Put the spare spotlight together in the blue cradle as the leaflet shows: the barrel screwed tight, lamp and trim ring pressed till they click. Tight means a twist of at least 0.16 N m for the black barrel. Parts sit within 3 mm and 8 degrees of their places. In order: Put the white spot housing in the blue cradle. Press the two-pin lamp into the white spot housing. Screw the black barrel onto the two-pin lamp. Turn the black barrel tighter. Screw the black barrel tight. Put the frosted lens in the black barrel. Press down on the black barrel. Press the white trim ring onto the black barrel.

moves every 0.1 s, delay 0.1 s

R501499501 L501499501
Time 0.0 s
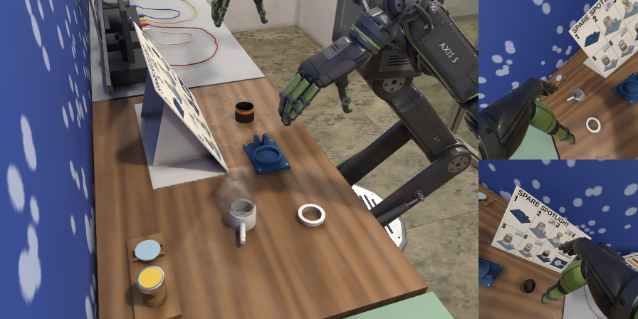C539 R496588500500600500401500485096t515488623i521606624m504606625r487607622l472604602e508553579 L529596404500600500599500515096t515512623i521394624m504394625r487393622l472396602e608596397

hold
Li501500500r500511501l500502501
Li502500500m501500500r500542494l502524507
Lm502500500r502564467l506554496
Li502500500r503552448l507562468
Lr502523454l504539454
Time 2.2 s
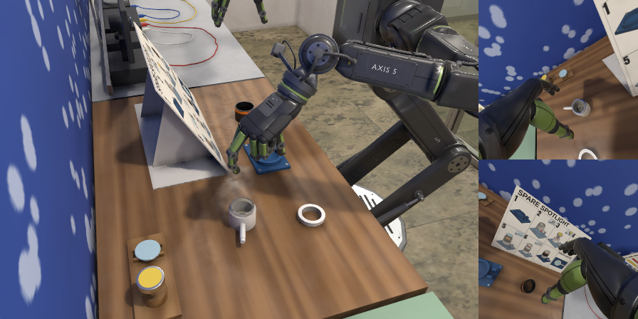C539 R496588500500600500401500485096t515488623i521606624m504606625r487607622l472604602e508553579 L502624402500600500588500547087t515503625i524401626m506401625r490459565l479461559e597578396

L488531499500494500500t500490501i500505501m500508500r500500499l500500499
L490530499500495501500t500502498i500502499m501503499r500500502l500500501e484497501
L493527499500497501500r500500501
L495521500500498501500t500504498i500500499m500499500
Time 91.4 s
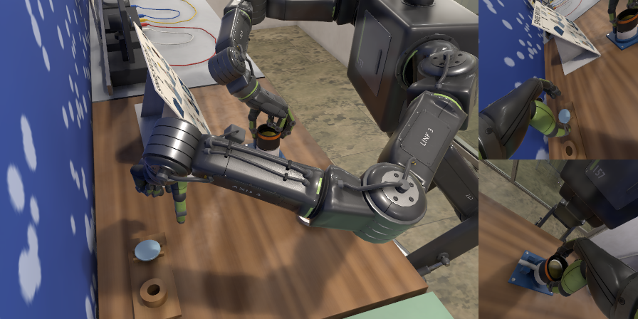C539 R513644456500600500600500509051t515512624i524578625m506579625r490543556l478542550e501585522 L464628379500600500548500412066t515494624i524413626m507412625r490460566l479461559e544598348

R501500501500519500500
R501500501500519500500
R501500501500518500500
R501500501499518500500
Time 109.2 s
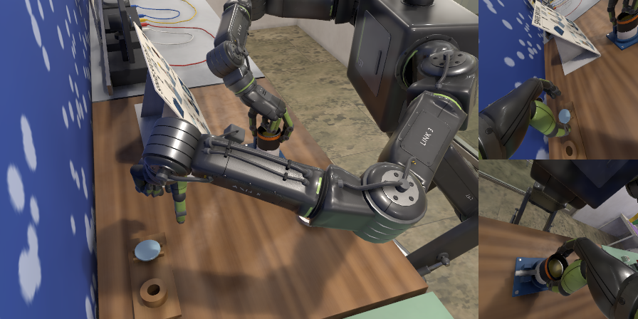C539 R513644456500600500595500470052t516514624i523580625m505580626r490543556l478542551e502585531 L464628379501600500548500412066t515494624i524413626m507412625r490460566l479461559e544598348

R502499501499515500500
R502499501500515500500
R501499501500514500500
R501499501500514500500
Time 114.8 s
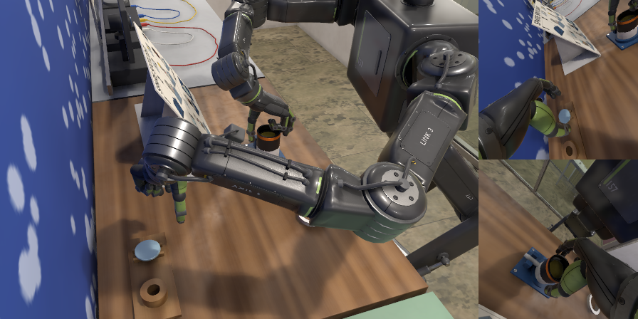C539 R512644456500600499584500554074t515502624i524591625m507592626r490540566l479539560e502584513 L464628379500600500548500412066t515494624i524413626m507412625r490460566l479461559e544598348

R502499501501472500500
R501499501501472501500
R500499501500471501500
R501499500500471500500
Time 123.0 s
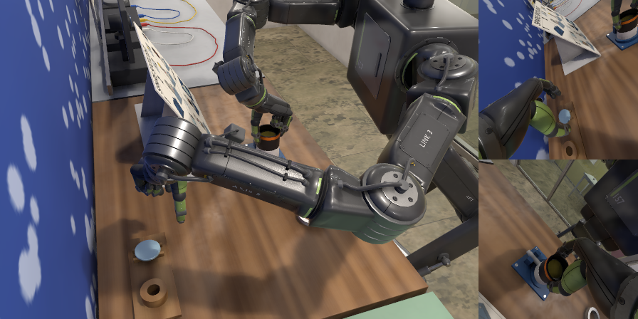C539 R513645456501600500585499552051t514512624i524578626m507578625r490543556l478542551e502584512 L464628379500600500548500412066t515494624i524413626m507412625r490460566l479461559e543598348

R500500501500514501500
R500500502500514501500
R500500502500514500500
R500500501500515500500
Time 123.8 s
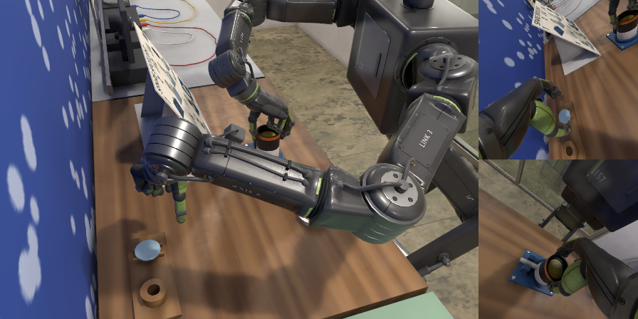C539 R513645456501600500599499516051t512512624i524578625m507578625r490543556l478542551e501585520 L464628379500600500548500412066t515494624i524413626m507412625r490460566l479461559e543598348

hold
R500500501499503501500
R501500501499506501500t508522497m499489498
R501500502500508501500
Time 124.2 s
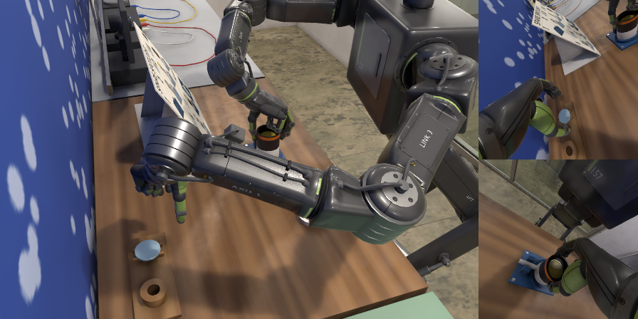C539 R513645456500600500599500512051t512512624i524578625m507578625r490543556l478542551e501585521 L464628379500600500548500412066t515494624i524413626m507412625r490460566l479461559e543598348

R500500502500508500500
R500500502500508500500
R500500502500508500500
R500500502500508501500t509522497
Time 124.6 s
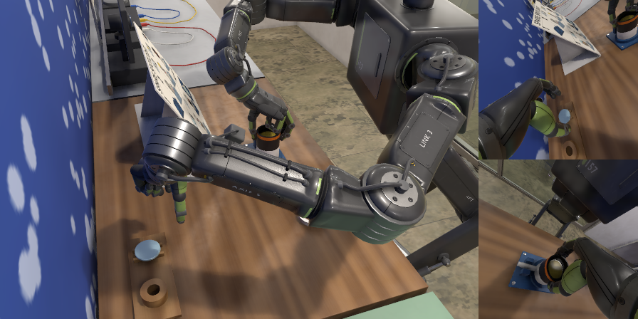C539 R513645456501600500600499501051t512512624i524578625m506578626r490543556l478542551e501585524 L464628379500600500548500412066t515494624i524413626m507412625r490460566l479461559e543598348

R500500502500507501500
hold
R500500502500502500500
hold
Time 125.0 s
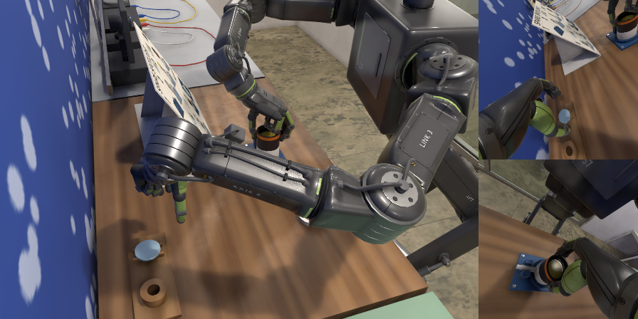C539 R513645456501600500600499496051t513512624i524578625m506578626r490543556l478542551e501585525 L464628379500600500548500412066t515494624i524413626m507412625r490460566l479461559e543598348

Rt510522497
R501500502500502501500
R501500502500503501500
R500500502500505501500
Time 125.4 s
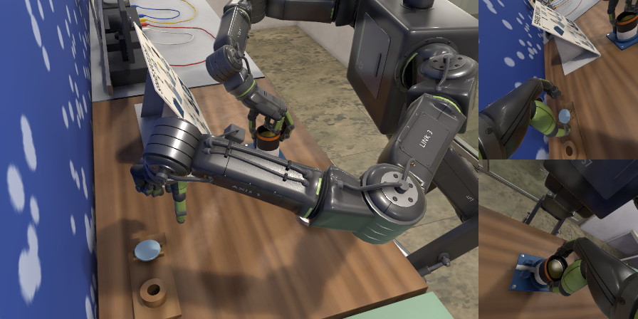C539 R513645456501600499600499495051t513512624i524578625m506578626r490543556l478542551e501585526 L464628379500600500548500412066t515494624i524413626m507412625r490460566l479461559e543598348

R500500502500506500500
R500500502500506500500t511522497
R500500502500507501500
R500500502500506501500t514522497
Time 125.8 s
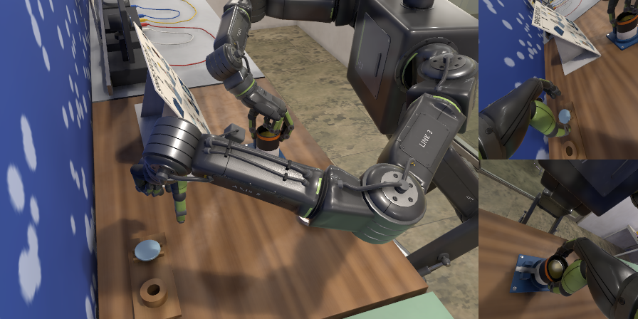C539 R513645456501600499599499488051t511512624i524578625m507578626r490543556l478542551e502585528 L464628379500600500548500412066t515494624i524413626m507412625r490460566l479461559e543598348

R500500502500505500500
hold
hold
R501500502501502501500t508511500i498494500m499494499
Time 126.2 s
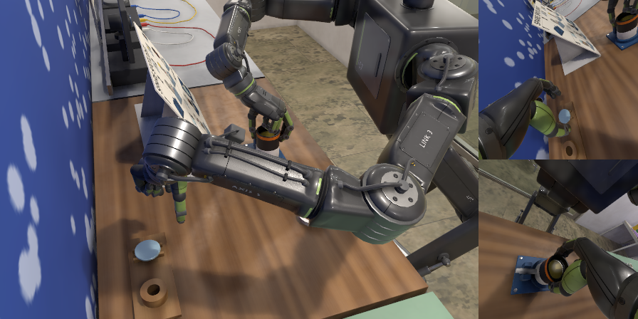C539 R513645456501600499599499485051t510512624i524577625m507578626r490543556l478542551e502585528 L464628379500600500548500412066t515494624i524413626m507412625r490460566l479461559e543598348

Rt499500500i500499500m500499500
Rt500498500i500502500m500502500
Rt501496500i500505500m500504500
R500499501t503491500i500512500m500512500r500499502l500499501
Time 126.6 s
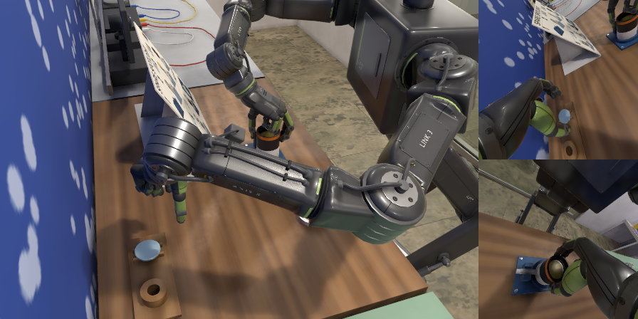C539 R513645457500600500599500483058t510509624i524581626m507582626r490543556l478542551e502585529 L464628379500600500548500412066t515494624i524413626m507412625r490460566l479461559e543598348

Rt504489500i499515499m500515499r501497503l501497503
Rt504493500i499510499m500511499r500498506l501498505
Rt503498500i499504500m499504499r500499504
R502494501t502501500m499499500r500500503
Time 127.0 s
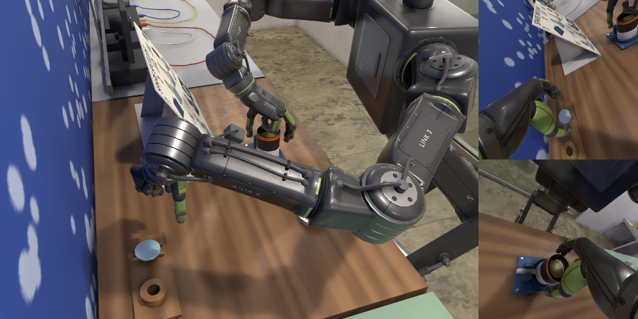C539 R512645456500600500599500483078t514500624i524593625m507594625r490541561l479539555e502585529 L464628379500600500548500412066t515494624i524413626m507412625r490460566l479461559e543598348

R501486501i500499500r500500502l500501503
R501477501499502500500i500499500r500500502
R502471502499504500500r500500502l500500503
R500472508500506500500r500500502
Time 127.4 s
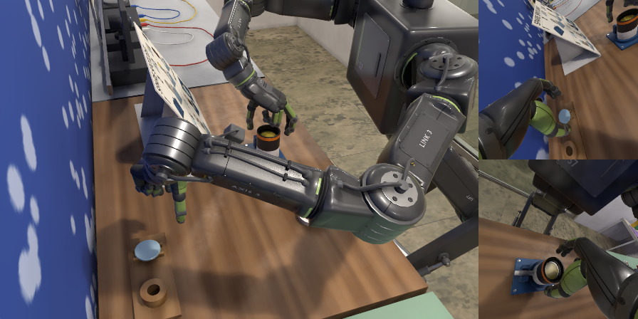C539 R513636457500600499598500480076t514501624i523592625m506593625r490541563l478540558e502580530 L464628379500600500548500412066t515494624i524413626m507412625r490460566l479461559e544598348

R496478515500509500500r500500502
R491484522500512500500r500500502
R488487529500515500500
R486490534500516500500
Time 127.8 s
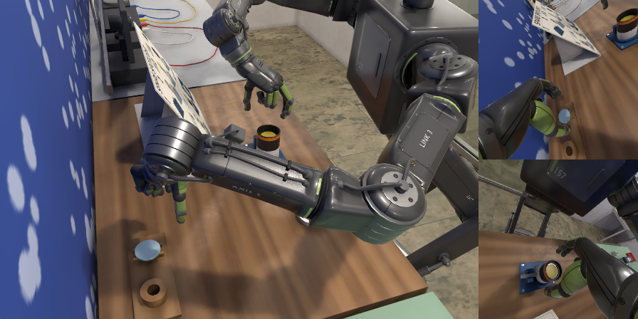C539 R509628465500600500593500463076t514501624i523592625m506593625r490540566l478539559e505576542 L464628379500600500548500412066t515494624i524413626m507412625r490460566l479461559e543598348

R486494535500516500500
R487498534500515500500
R487499533500514500500
R487500532500513500500
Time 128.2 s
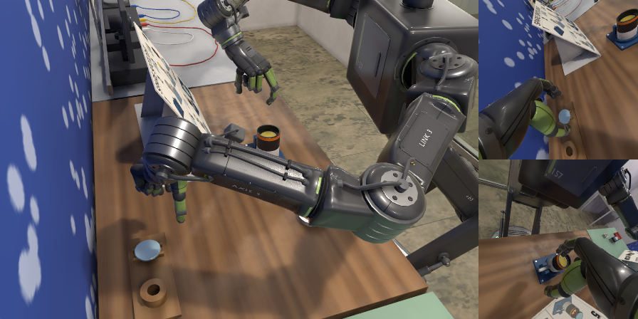C539 R503627480500600499582500443076t514501624i523592625m506593625r490540566l478539559e511576559 L464628379500600500548500412066t515494624i524413626m507412625r490460566l479461559e544598348

R487500533500513500500
R488501534500513500500
R488503535501513500500
R489504533501512500500e517502522
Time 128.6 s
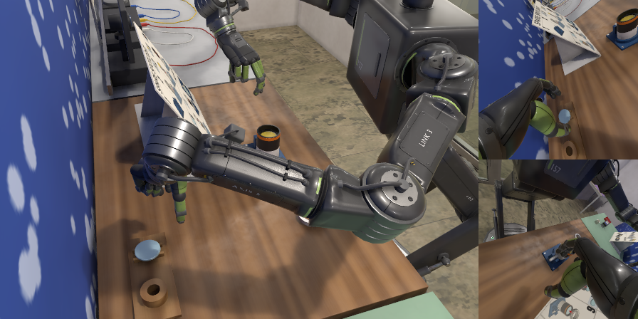C539 R497628494500600500569500428076t514501624i523592625m506593625r490540566l478539559e519578571 L464628379500600500548500412066t515494624i524413626m507412625r490460566l479461559e544598348

R490504529500511500500e515502518
R492503522500508500500e512500513
R496502516500505500500e508500508
R498499509500503500500e504501504
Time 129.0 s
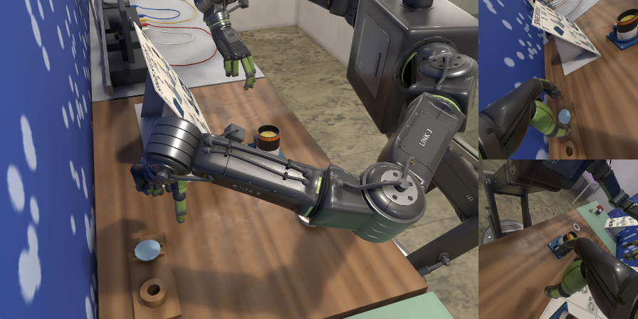C539 R493630505500600499559499419076t514501624i523592625m506593625r490540566l478539559e525578577 L464628379500600500548500412066t515494624i524413626m507412625r490460566l479461559e543598348

hold
hold
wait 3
R501500500
hold
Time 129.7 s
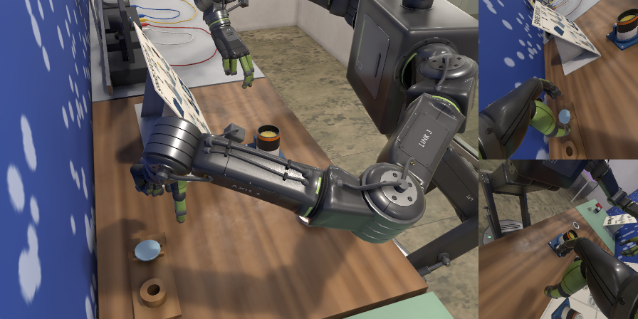C539 R493630505500600500559500419076t514501624i523592625m506593625r490540566l478539559e525578578 L464628379500600500548500412066t515494624i524413626m507412625r490460566l479461559e543598348

hold
hold
Re499495500 L496502500e497497503
L490506500
L483511501
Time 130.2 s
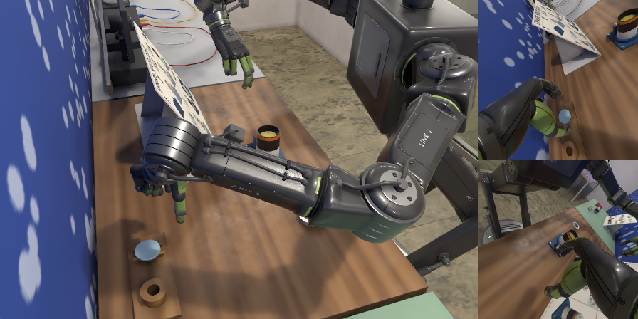C539 R493629505500600500559500419076t514501624i523592625m506593625r490540566l478539559e525577578 L461629379500600500548500412066t515494624i524413626m507412625r490460566l479461559e542598349

L480517501
L481517500
L484518499
L487520499
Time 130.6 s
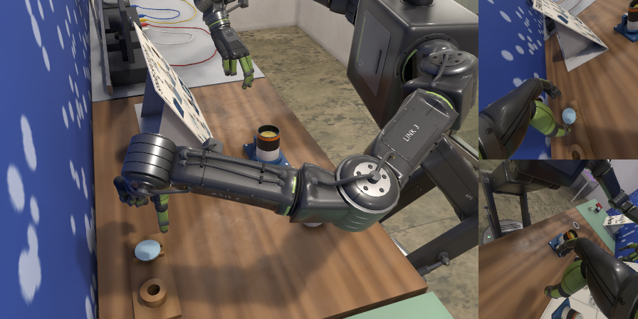C539 R493630505500600500559500419076t514501624i523592625m506593625r490540566l478539559e525577578 L453637379501600500548500412066t515494624i524413626m507412625r490460566l479461559e535600356

L489521500
L492521500
L494521500t500499500
L496520500i500501500m500501500
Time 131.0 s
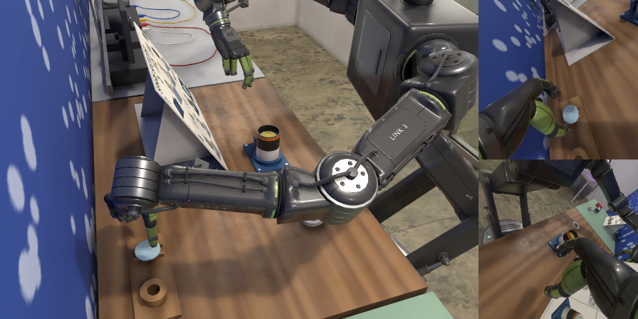C539 R493630505500600500559500419076t514501624i523592625m506593625r490540566l478539559e525577578 L449646378501600500548500412066t515494624i524413626m507412625r490460566l479461559e531603360

L498517500
L500513500
L500508500
L501503500
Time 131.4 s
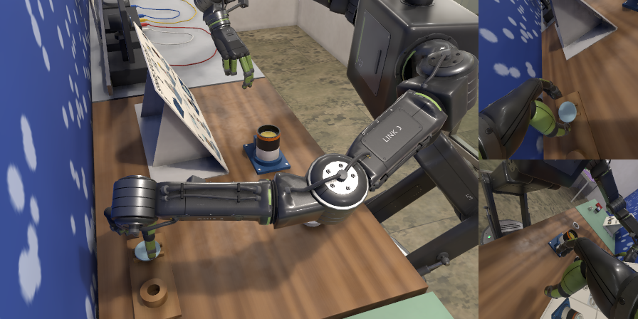C539 R493630505500600500559500419076t514501624i523592625m506593625r490540566l478539559e525577578 L448653378501600500548500412065t515493624i524413626m507413625r490460566l479461559e530605362

hold
hold
L501500501t500498500m500501500
L501502501t500499500
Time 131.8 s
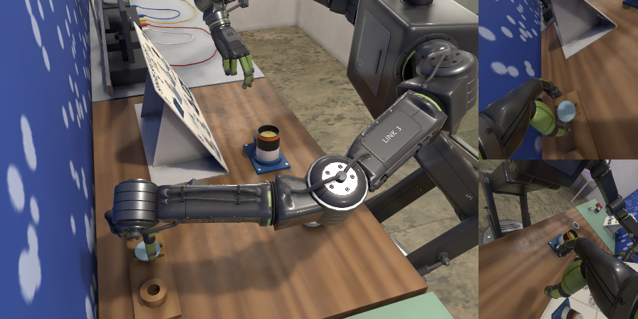C539 R493630505500600500559500419076t514501624i523592625m506593625r490540566l478539559e525577578 L448654378500600500548500412064t515492624i524413626m507414625r490460566l479461559e530606362

L501504501t500494500i500502500m500503500r500500499l500500499
L501504500t500499500i500499500m500501500r500500501l500500501
L501505500t500495500i500502500m500503500r500500499l500500499
L502505501t500502500m499500500r500500501l500500501
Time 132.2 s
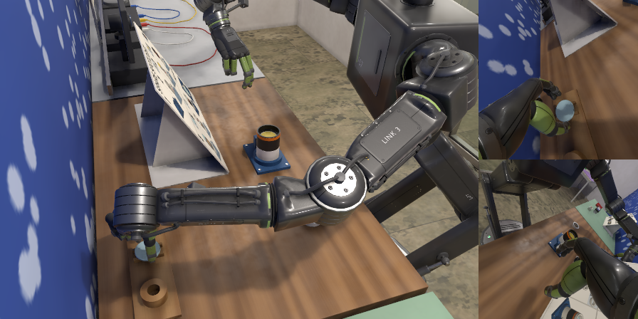C539 R493630505500600500559500419076t514501624i523592625m506593625r490540566l478539559e525577578 L448656378500600500548500412060t515489624i524414626m507415625r490460566l478461559e530607363

L502504501m499500500
L501503500m500499500
L501502500t500501500
L501501500
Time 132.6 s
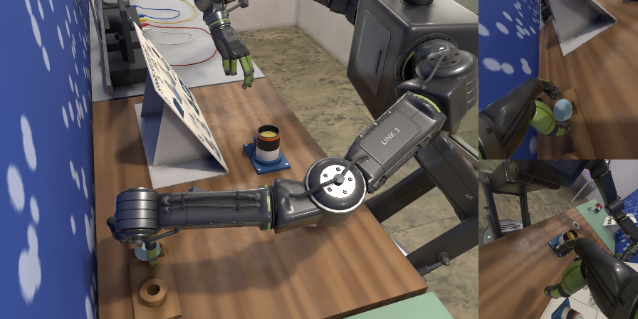C539 R493630505500600500559500419076t514501624i523592625m506593625r490540566l478539559e525577578 L448658378501600500548500412060t515491624i524416626m506415625r490460566l478461560e530608363

hold
hold
hold
Lt500488500i500511500m500512500
hold
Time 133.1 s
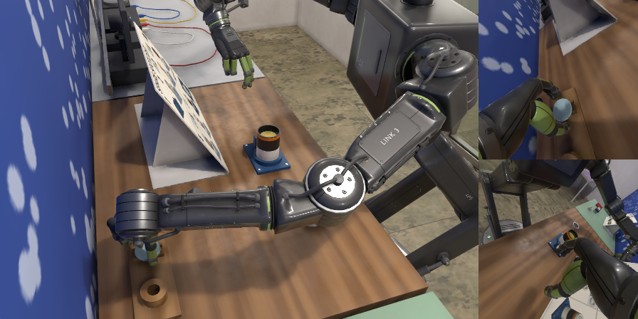C539 R493630505500600500559500419076t514501624i523592625m506593625r490540566l478539559e525577578 L448658378500600500548500412050t515486625i524421626m506421626r490460566l478461560e530608363

Lt500489500i500511500m500511500
Lt501498499i500500499m500499499r500500499l501500499
Lt501494499i499500499m500500499r500500497l501500497
Lt501493499
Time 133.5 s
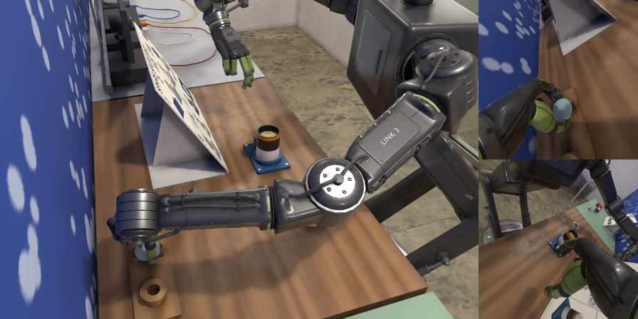C539 R493630505500600500559500419076t514501624i523592625m506593625r490540566l478539559e525577578 L448658378500600500548500412046t515484624i524422625m506423625r490460565l479461558e530608363

Lt500492499i499504499m500504499r500500497
Li500505500r500500497l501500497
Lr500500497
Lr500500497
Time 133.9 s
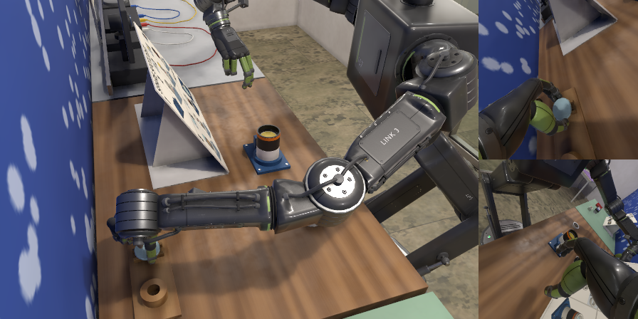C539 R493630505500600500559500419076t514501624i523592625m506593625r490540566l478539559e525577578 L448658378500600500548500412045t515483624i524423625m506423625r490460562l479461555e530608363

Lr500500497l500499498
hold
L502497500
L502495501r500499499l500499499
L501493501
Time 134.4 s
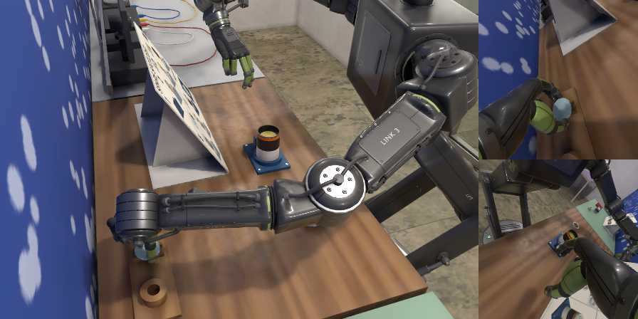C539 R493630505500600500559500419076t514501624i523592625m506593625r490540566l478539559e525577578 L448658378500600500548500412041t515481624i524424625m506425625r490460559l479460553e530607363

L501492501t501494500i500503500m500503500l500499499
L501491501t500496500i500503500m500503500r499499499
L501490500t500497500m500503500
L501490500t500497500i500503500m500504500r500499499
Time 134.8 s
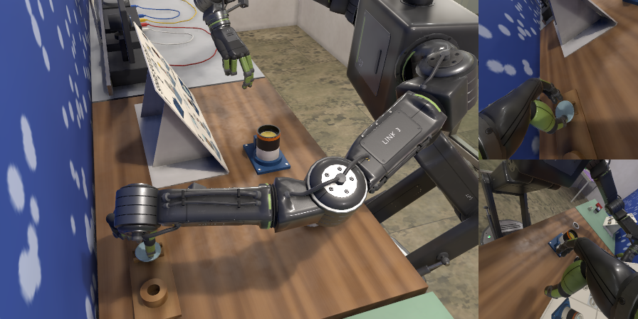C539 R493630505500600500559500419076t514501624i523592625m506593625r490540566l478539559e525577578 L448654378501600500548500412031t515474624i524428625m506429624r490459558l479459552e530606362

L501492500t500501501i500501500m500499501r500501508l500502507e500494499
Lt500504501i500499500m500499501l501502507
Li500499500
Ll500500502
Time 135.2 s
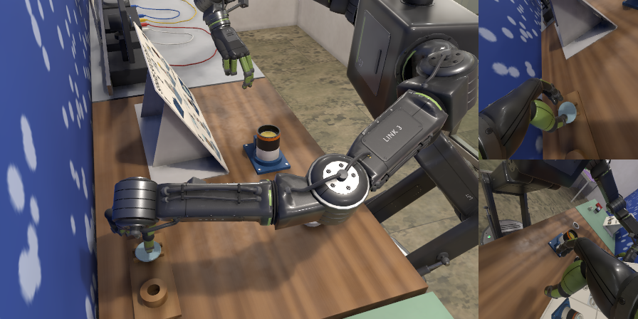C539 R493630505500600500559500419076t514501624i523592625m506593625r490540566l478539559e525577578 L448653378500600500548500412032t515476624i524429625m506429625r490460565l479461558e530605362

L501500500t500513500i500488500m500488500r500500501
L502502499t500514500i500487500m500487500
L502503499
L502503499t500505500
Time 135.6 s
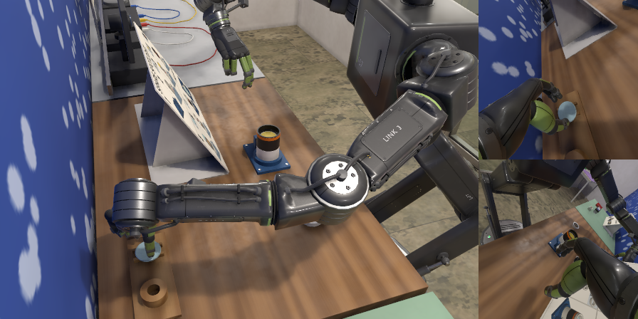C539 R493630505500600500559500419076t514501624i523592625m506593625r490540566l478539559e525577578 L448654378500600500548500412058t515489625i524417625m506417625r490460566l478461559e530605362

L501502500
L501502500
L501502501
L501502501
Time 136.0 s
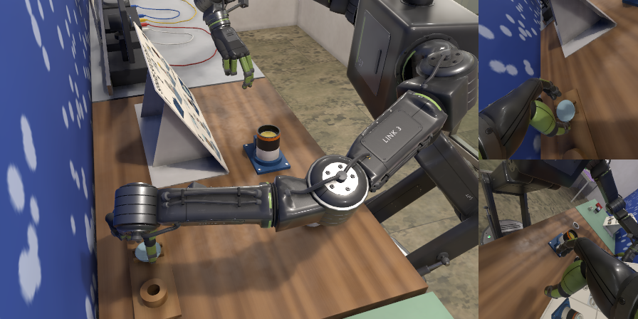C539 R493630505500600500559500419076t514501624i523592625m506593625r490540566l478539559e525577578 L448655378500600500548500412060t515491625i524416625m506416625r490460566l478461559e530606362

L501501501
L501501500
L501502500
L501503501
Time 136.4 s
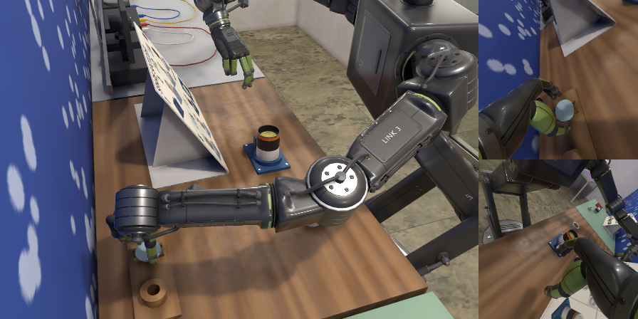C539 R493630505500600500559500419076t514501624i523592625m506593625r490540566l478539559e525577578 L448657378501600500548500412060t515491625i524416625m506416625r490460566l478461559e530606362

L502504501
L502504501
L501503500
L501502501
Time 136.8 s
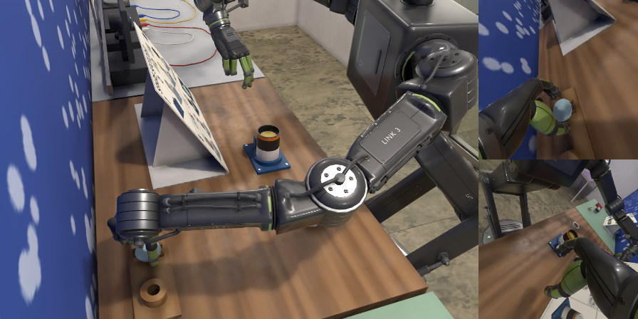C539 R493630505500600500559500419076t514501624i523592625m506593625r490540566l478539559e525577578 L448658378501600500548500412060t515491625i524416625m506416625r490460566l478461559e530607363

L501501501
L501500500
hold
hold
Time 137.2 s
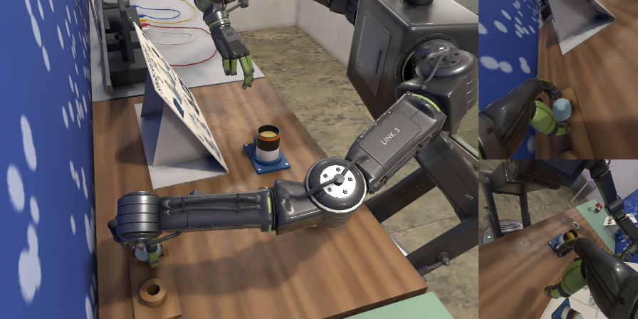C539 R493630505500600500559500419076t514501624i523592625m506593625r490540566l478539559e525577578 L448659378500600500548500412060t515491625i524416625m506416625r490460566l478461559e530608363

Lt500498500i500501500m500501500
Lt500493500i500507500m500508500
Lt500494500i500503500m500502500r500500499
Li500505500m500505500r501500500
Lt500496500i500505500m500505500r501500500
Lt500496500m500505500r500500501
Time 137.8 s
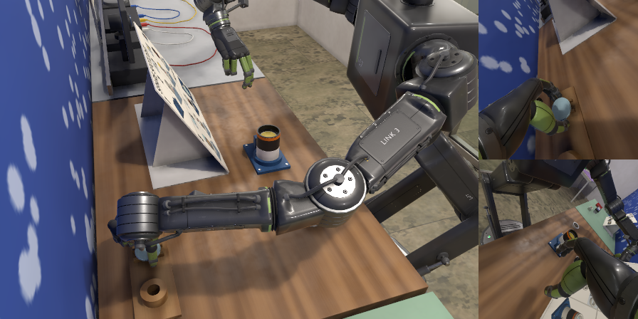C539 R493630505500600500559500419076t514501624i523592625m506593625r490540566l478539559e525577578 L448659378500600500548500412049t515485625i524421625m506421625r490460566l478461559e530607363

Lt500501500i499500500m500502500
Lt500495499i500501500r499500499
Lt500491499i500503500m500503499r500500497l501500497
hold
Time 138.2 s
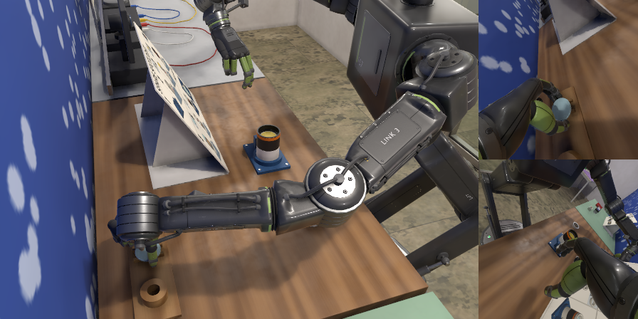C539 R493630505500600500559500419076t514501624i523592625m506593625r490540566l478539559e525577578 L448659378500600500548500412046t515484624i524422625m506423626r490460565l479461559e530607363

Lt501491499i499506500m500505499r500500497
Lt501491499i499506499r500500497l501500498
Lr500500497l500500498
Lm500505499r500500497l500500498
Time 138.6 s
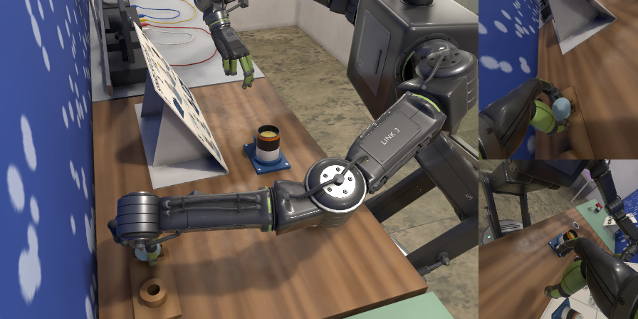C539 R493630505500600500559500419076t514501624i523592625m506593625r490540566l478539559e525577578 L448659378500600500548500412045t515484624i524423625m506424625r490460562l479461555e530607363

Lr500500497l500500498
L501498500
L501497500r500499497l500499498
L501496500
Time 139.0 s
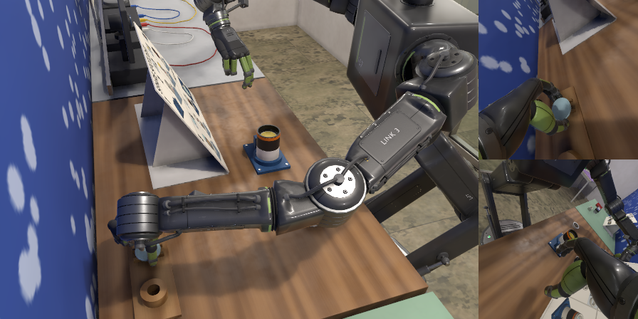C539 R493630505500600500559500419076t514501624i523592625m506593625r490540566l478539559e525577578 L448659378501600500548500412045t515484625i524423625m506424625r490460559l479461553e530607363

L501496501
L501496501r499499499l500499499
L502496500
L502496500
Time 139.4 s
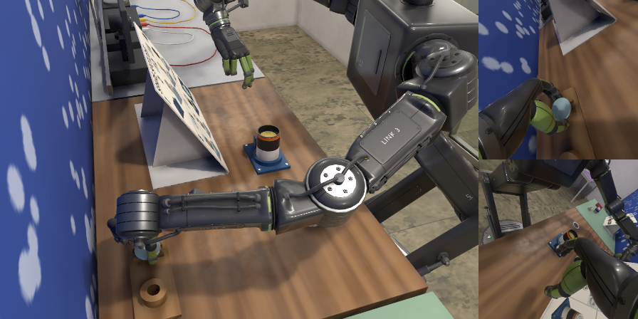C539 R493630505500600500559500419076t514501624i523592625m506593625r490540566l478539559e525577578 L448658378500600500548500412045t515484625i524423625m506424625r490459557l478459552e530607362

Lr500499499l500499499
hold
L501498501
hold
hold
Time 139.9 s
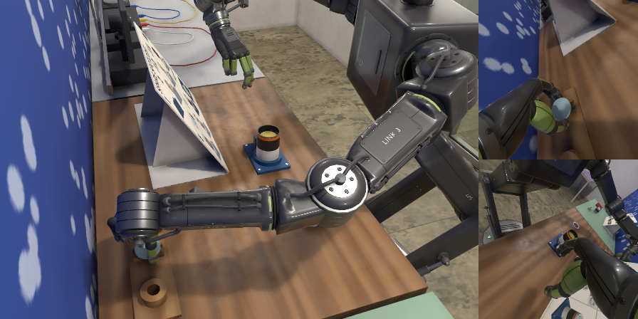C539 R493630505500600500559500419076t514501624i523592625m506593625r490540566l478539559e525577578 L448657378500600500548500412045t515484625i524423625m506424625r490458556l478458551e530607362

L501498500
hold
L501497501
L501495501
L501494501
L501494501
